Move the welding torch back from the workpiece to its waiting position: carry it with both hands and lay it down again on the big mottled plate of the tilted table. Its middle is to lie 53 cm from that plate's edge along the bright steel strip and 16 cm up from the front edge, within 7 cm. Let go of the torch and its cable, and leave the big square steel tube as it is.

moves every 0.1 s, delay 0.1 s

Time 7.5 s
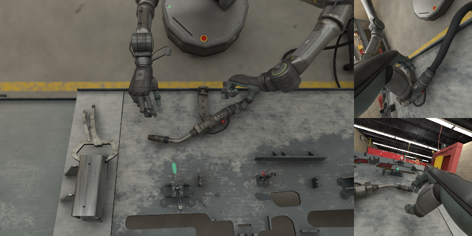C583 R479763294528567431469438428047t518523648i528588649m507588649r488548579l474547570e470783426 L553764300459569440546459422062t518484648i528404649m508405649r488452579l474454571e635713375

hold
hold
hold
L499505499t500497500i500504500m500504500
L498512496499500500500t500495500i500505500m500505500
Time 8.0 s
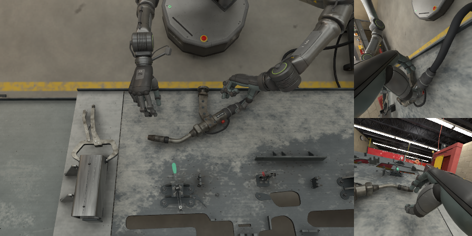C583 R479763295528567431469438428047t518523648i528588649m507588649r488548579l474547570e470784426 L553764300459569440546459422061t518484648i528405649m507405649r488452579l474454571e636714375

L499520492i500505500
L501523492t500496500r500500499l501500499
L503522492499500500500t500489498i500506499m500505499r500500497l501500497
L504519494t500499500i500501500m500501500r500500499l501500500
